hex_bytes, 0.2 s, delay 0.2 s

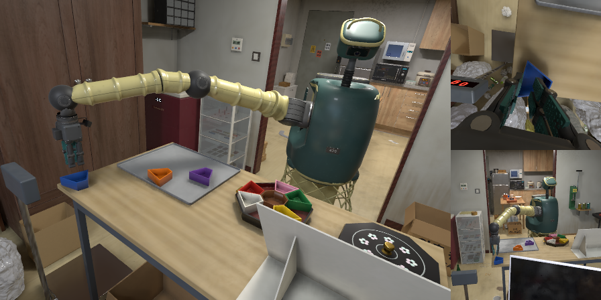R -518 470 861, 0 100 0, 73 0 -69, 22. Camera 565, 4 40 91, 100 -9 0

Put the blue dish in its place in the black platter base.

7C47B580E7FA804801CDB
